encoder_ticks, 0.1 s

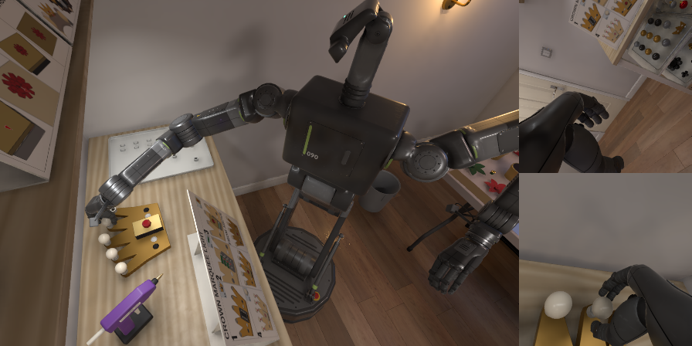R joints 35 55 -34 70 25 -76 77, 488 -588 58, -1 0 -100, 35 -94 0, 38, tips 15 21 125, 24 74 126, 7 73 126, -10 40 61, -21 40 56. L joints 39 138 -114 139 57 26 -30, 113 434 162, 36 27 -89, -77 63 -11, 60, tips 15 -9 124, 21 -84 125, 4 -84 125, -12 -85 122, -27 -84 111. Torso joints 374. Base. Camera 632 90 896, -58 -31 -75, -53 85 5
2451,2669,1660,2843,2333,1180,2921,38,15,21,125,24,74,126,7,73,126,-10,40,61,-21,40,56,2489,3622,753,3628,2699,2349,1706,60,15,-9,124,21,-84,125,4,-84,125,-12,-85,122,-27,-84,111,374,0,0,2048

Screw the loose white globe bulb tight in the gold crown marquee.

2393,2757,1650,2885,2474,1392,2682,38,15,21,125,24,73,126,7,74,126,-10,40,64,-21,39,58,2491,3622,752,3628,2700,2348,1704,60,15,-9,124,21,-84,126,4,-84,125,-12,-86,122,-28,-87,109,375,0,0,2048
